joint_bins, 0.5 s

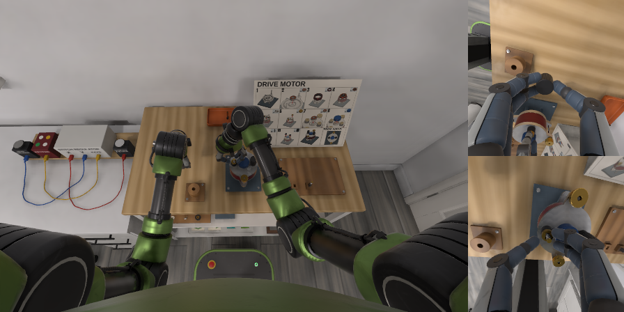R joints -23 13 95 35 -102 107, 486 5 994, 0 -10 -99, 27 -96 10, 19, tips 0 -19 145, 12 17 146, -12 18 147. L joints -9 -6 118 -13 -73 -161, 480 185 1001, 0 0 -100, 98 18 0, 16, tips 0 17 144, 12 -15 146, -12 -16 146. Torso joints 769. Base. Head 0 62. Camera 98 1 1755, 47 0 -88, 0 -100 0

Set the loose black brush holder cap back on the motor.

130 129 139 132 119 135 41 128 128 128 128 128 128 128 128 128 123 130 130 122 121 136 2 128 128 128 128 128 128 128 128 128 128 128 128 128 128 128
